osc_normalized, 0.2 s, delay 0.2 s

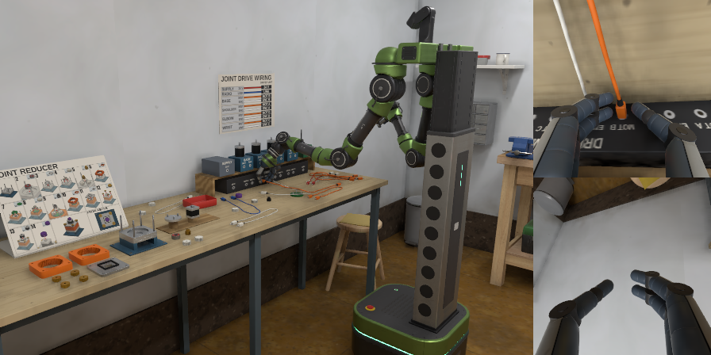R 492 -495 1092, 69 -41 -59, 34 91 -23, 23, tips 0 -20 145, 12 20 146, -12 20 146. L 706 310 851, 34 -6 -94, 18 98 0, 24, tips 0 22 145, 12 -20 147, -12 -20 147. Base. Camera -911 2062 1443, 66 -72 -24, -74 -67 0

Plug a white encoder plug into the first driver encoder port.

[0.000, 0.000, 0.000, 0.000, 0.000, 0.000, 0.63, 0.000, 0.000, 0.000, 0.000, 0.000, 0.000, 0.000, 0.000, 0.000, -0.160, -0.002, 0.227, -0.003, -0.060, 0.000, 0.60, 0.000, 0.000, 0.000, 0.000, 0.000, 0.000, 0.000, 0.000, 0.000, 0.000, 0.000, 0.000]
